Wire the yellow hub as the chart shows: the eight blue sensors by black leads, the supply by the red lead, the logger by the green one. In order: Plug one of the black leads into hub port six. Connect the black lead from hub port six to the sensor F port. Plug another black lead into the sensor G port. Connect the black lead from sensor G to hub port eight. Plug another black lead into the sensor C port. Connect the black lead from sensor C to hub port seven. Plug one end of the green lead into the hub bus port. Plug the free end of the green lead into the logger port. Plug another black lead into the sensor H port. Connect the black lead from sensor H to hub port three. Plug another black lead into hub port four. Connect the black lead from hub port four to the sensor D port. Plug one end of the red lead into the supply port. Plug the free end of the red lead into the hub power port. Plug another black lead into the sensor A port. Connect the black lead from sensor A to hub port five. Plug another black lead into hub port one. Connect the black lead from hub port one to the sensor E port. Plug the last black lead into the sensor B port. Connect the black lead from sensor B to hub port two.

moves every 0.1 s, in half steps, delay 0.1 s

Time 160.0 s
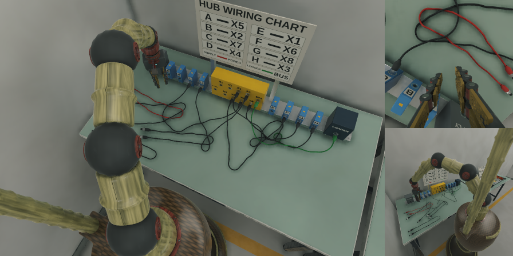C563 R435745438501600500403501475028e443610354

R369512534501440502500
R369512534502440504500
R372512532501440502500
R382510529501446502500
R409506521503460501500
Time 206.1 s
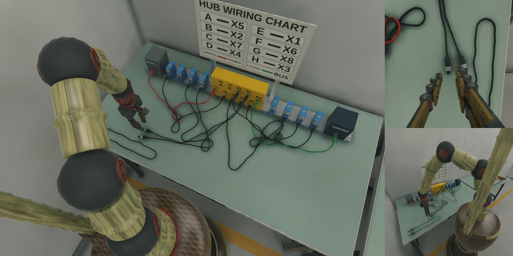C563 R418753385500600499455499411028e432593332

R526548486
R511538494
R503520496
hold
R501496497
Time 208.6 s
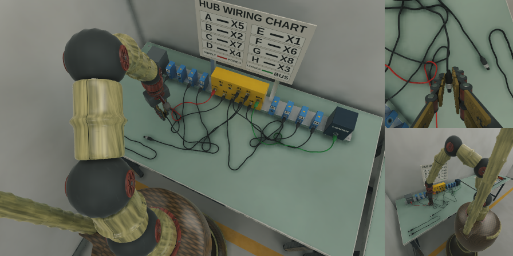C563 R445741391499600500421499439014e450586328

R615452536499568498500
R616454538499568498500
R615456536499570498500
R613456537501570497500
R614460539501566497500
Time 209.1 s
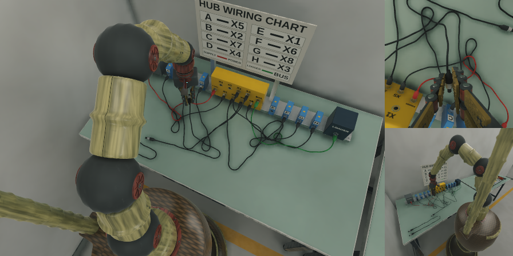C563 R477729402499600500400499502014e464585329

R610474541499560498500
R591516540499540498500
R567554537501518497500
R536566526
R515550515
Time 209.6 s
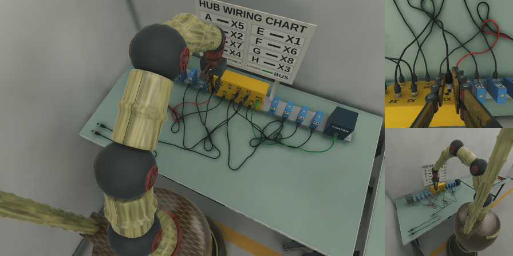C563 R502729413499600499410499543014e476592336

R504524503502500499500
hold
hold
hold
hold
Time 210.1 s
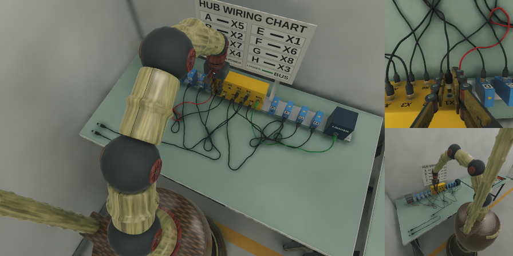C563 R504736415500600500410500544014e478597339

hold
R500496500
R504494503
R507494505
R508496507
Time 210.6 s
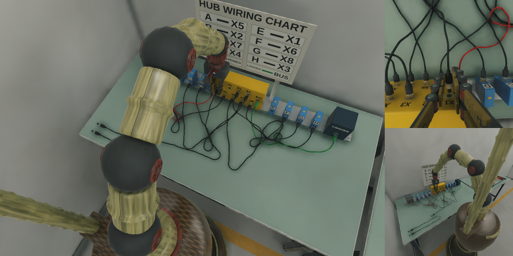C563 R504736416500600500410500544014e478597339

R507496510
R505496509
R505496509
R507496510502498499500
R508496511
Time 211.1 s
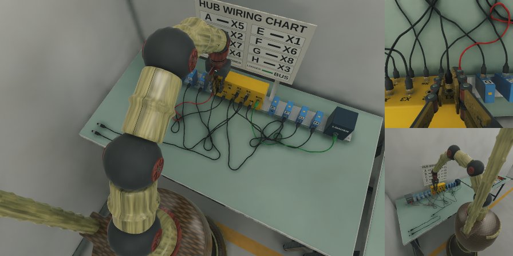C563 R506736418500600499410500544014e479599341

R509494513
R508492516
R510492519
R511492521
R510492519
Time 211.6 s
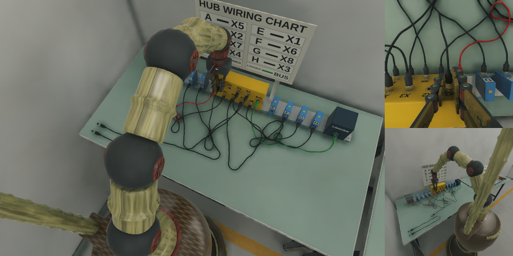C563 R507736420499600498410500543014e480601343

R501496497502500499500
R501494497504500498500
hold
hold
hold
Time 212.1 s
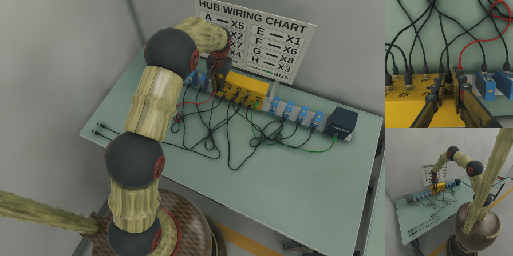C563 R507736420500600499410500543014e479600342

hold
R500492496504500500500
R499492494
hold
hold
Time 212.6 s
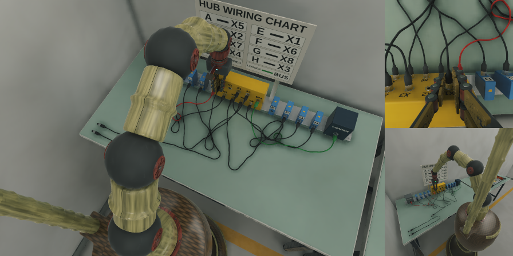C563 R507736420500600500410499543014e479600341

R500496496
hold
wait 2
R501496497
hold
hold
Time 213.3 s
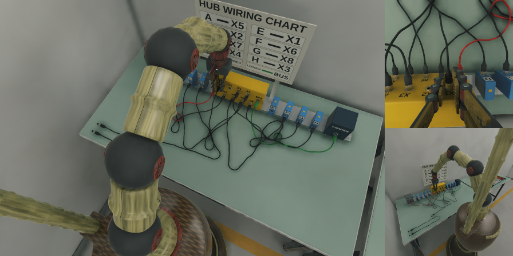C563 R507736420500600500410500543014e479600341

hold
R501496497500500500514
hold
hold
hold
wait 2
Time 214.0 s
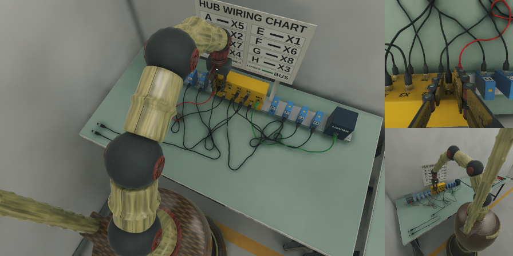C563 R507736420500600500410500543026e479600341

R500492496
R498470492
R489448483500498500500
R465436464500488500500
R434450445500472500500
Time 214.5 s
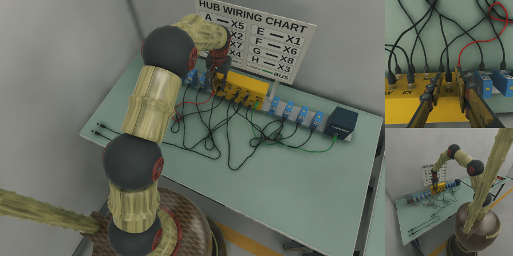C563 R506731419500600500410500543028e478596339

R405484437500452500500
R389516437498436501500
R383536438498430501500
R383540442498428501500
R383540438498428501500
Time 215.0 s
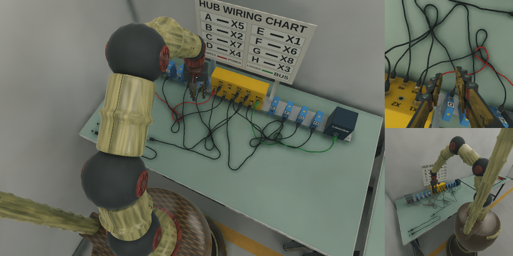C563 R482729404500600500400500500028e466586330

R382538436498428501500
R382536436501428502500
R383536438499428503500
R383538438499428503500
R382536441499428503500
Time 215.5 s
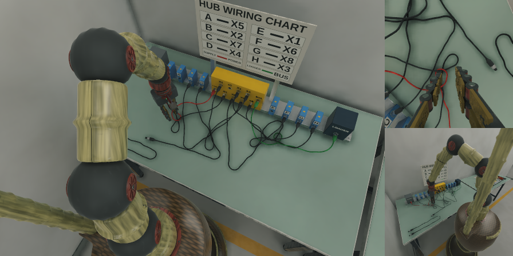C563 R451740388501600500420501440028e451585327

R385536441499430503500
R394534446499436503500
R417526456499452503500
R446516470499470503500
R475506484499486503500
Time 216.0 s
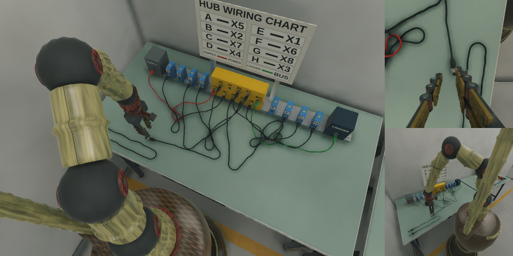C563 R425749376501600500463500407028e435588326

hold
R500496500501500502500
R500496500
hold
R503500496
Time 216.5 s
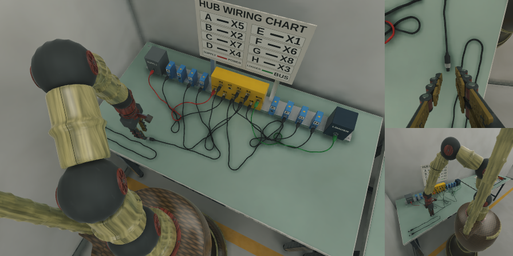C563 R420751373501600500472500404028e433588325

R513508495
R528518492
R536536492501500502500
R538548491
R525548491
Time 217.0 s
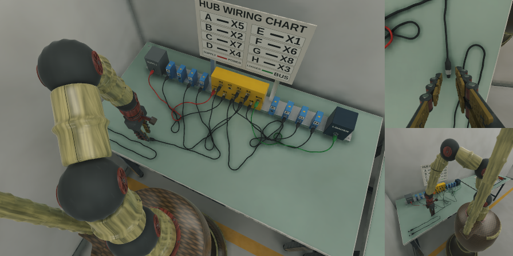C563 R423754372500600500472500404028e435591328

R509536495
R501518497
hold
hold
hold
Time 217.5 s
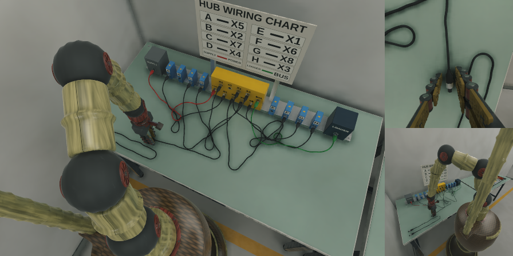C563 R427764372500600500472500404028e436597333

R501496497500500500479
hold
hold
hold
hold
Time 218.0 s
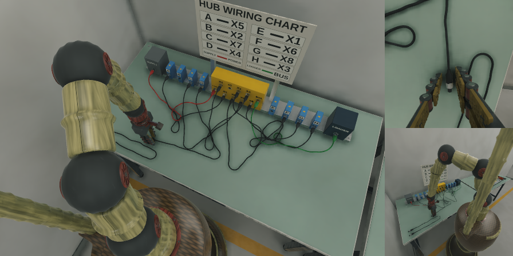C563 R428764372500600500472500404028e436597333

hold
hold
hold
hold
hold
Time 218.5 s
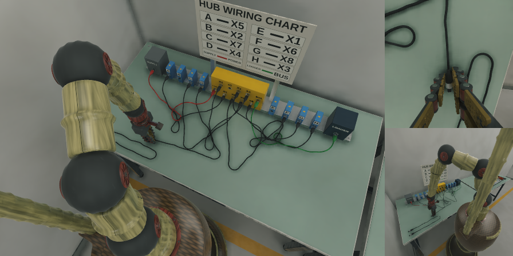C563 R428764372500600500472500404014e436597333

R501492497
R501476497
R508452498
R531428499500504500500
R563418503500510500500
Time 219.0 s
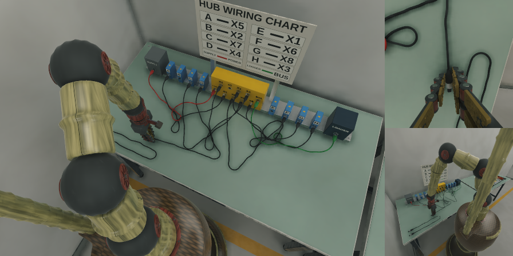C563 R428759372500600500472500404014e437593330

R594430506500524500500
R617452508500538500500
R628466511499548498500
R628470511499550498500
R628468511498552496500
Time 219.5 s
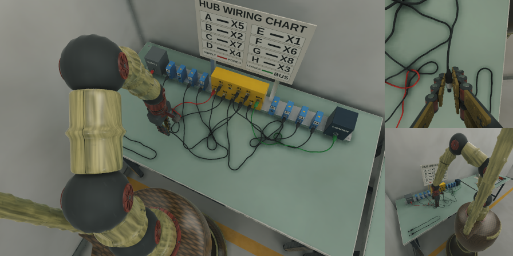C563 R452744374498600501450500414014e452583322

R629468508498552496500
R630468510499552498500
R629470508499552498500
R630468510501552497500
R630468510500552496500
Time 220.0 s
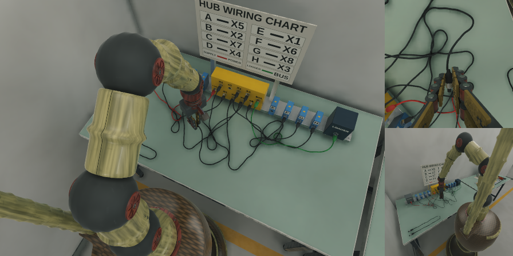C563 R484737377498600500417499445014e468581319

R630470510499552498500
R630470510499552498500
R629470508499552498500
R630468510501552497500
R630468510499552498500
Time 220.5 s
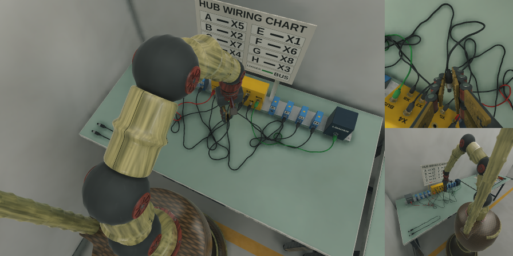C563 R517730380499600500401499487014e483582317

R630470510499552498500
R628476511499552498500
R622496512501548497500
R598540513501538497500
R568584516501526497500
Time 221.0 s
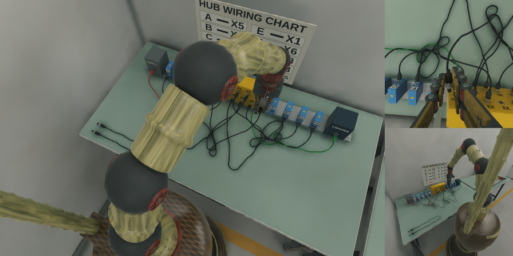C563 R550724383499600500405499532014e498589319

R534610516
R513610516501504497500
R501586511
R498556505
R497524504
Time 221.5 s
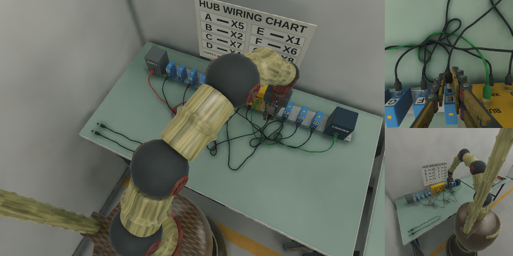C563 R561749387499600499410499544014e510607329

hold
R497498499
hold
hold
hold
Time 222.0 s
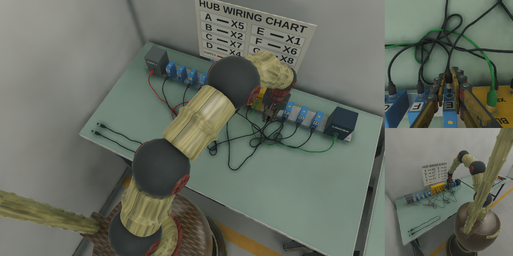C563 R560752388500600500410500544014e510609330

R497496499
R496496500
hold
hold
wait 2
R503496501
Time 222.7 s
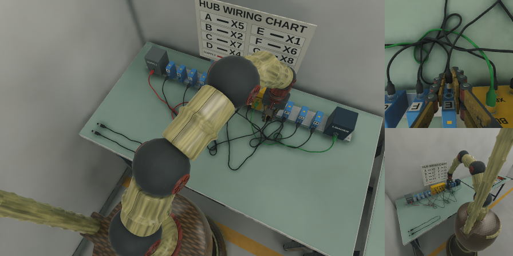C563 R560752388500600500410500544014e510609330

R505494504
R506494508500498500500
R505494509
R503496510
R503496510
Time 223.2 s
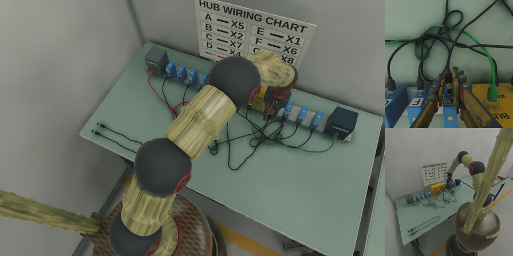C563 R562752390499600500410499543014e511610330

R503494510
R505494513
R506492515
R506490515
R508490519
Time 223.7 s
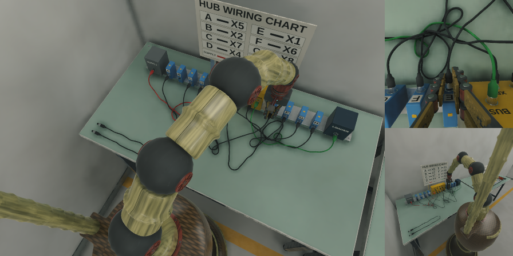C563 R562752392499600499410499543014e512612332

R510490522
R510490524
R497498499500500500500
hold
R497496499
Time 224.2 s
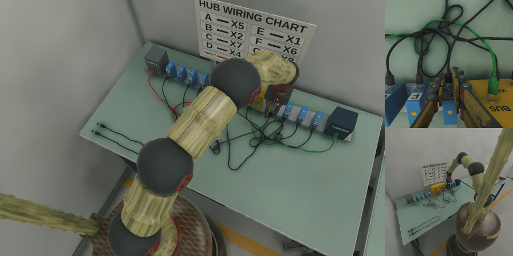C563 R563752393499600499410499543014e512613333

hold
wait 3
R496496497
R495498496
R494498494
hold
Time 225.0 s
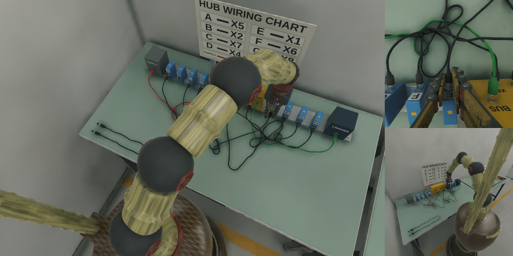C563 R563752393499600499410499543014e512613332

hold
R496496497500500500500
hold
hold
hold
R497496499
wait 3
R497496499500500500514
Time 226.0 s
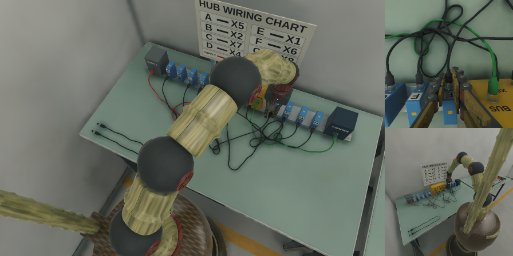C563 R563752393499600499410499543014e512612332

hold
hold
hold
hold
hold
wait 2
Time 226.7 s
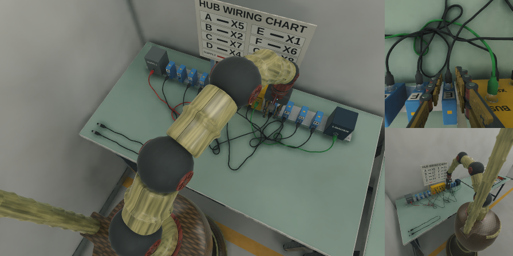C563 R563752393499600499410499543028e512613332

R498492496
R496474493498500501500
R493448488
R492412484
R481390481500498500500
R449394482500494500500
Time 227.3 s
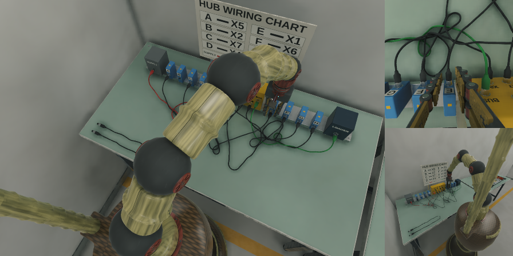C563 R562743391498600498410499543028e509606329

R412420484498490501500
R382462488498482501500
R368494495498474501500
R361514495498470501500
R363514498498470501500
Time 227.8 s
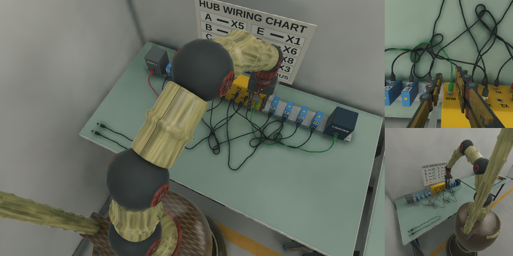C563 R540727387499600499405500531028e494589322

R364514496499468503500
R366514495501468502500
R367514494501470502500
R365514493499470503500
R366514495499468503500
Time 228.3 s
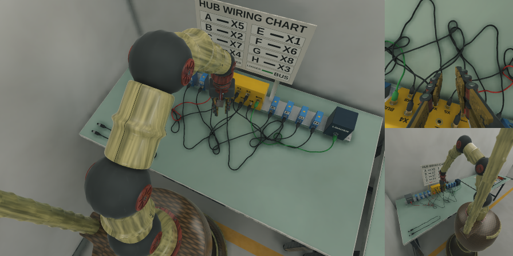C563 R505731387500600498400501504028e477584322

R367516496502468504500
R367516494502468504500
R367514494502470504500
R367514494499470503500
R367512496499470503500
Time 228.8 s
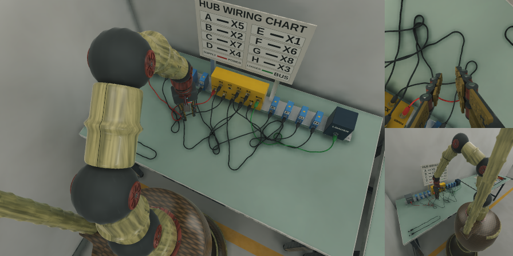C563 R474735386500600498402500479028e460582324

R367514496501468502500
R367514496502468504500
R366514495500468504500
R367514494500470504500
R367514494499470503500
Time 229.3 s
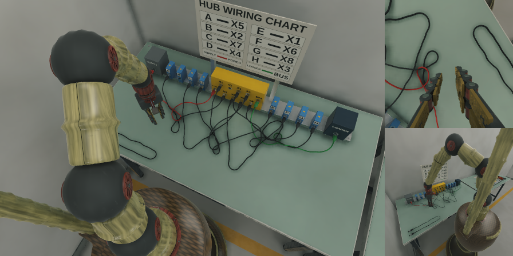C563 R436740386501600498413500451028e443584326

R367512496501470502500
R365514497502468504500
R367514496500468504500
R366514495500468504500
R365512497502470504500
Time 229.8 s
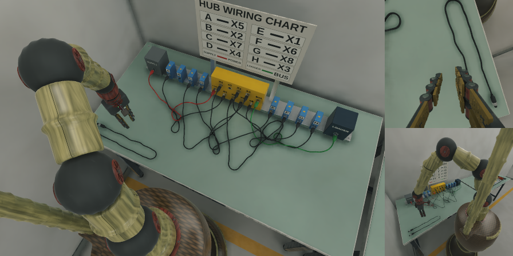C563 R401745385501600499430500429028e424590328

R367512496502470504500
R367512496499470503500
R368512496499470503500
R378512497500474504500
R407510495502480504500
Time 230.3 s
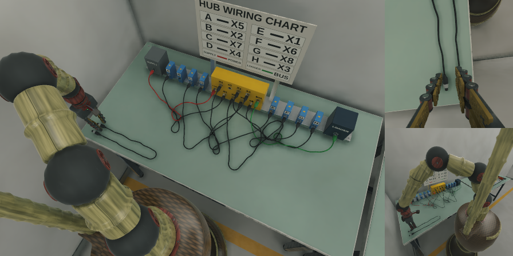C563 R367749384501600499452499412028e405598328

R439504496502488504500
R471498497
hold
hold
R499498498
